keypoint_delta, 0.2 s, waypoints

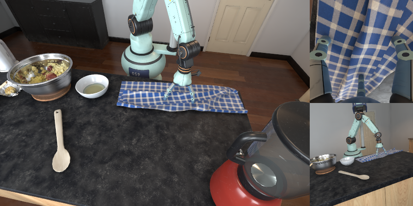R 149 556 603, 0 100 -1, -14 -1 -99, 142, tips 0 -83 147, 71 41 146, -72 41 147. Camera 570, 2 72 69, 100 -3 0

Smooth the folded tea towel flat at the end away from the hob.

R499503500502499500502500500t500500500i500500501m501500499
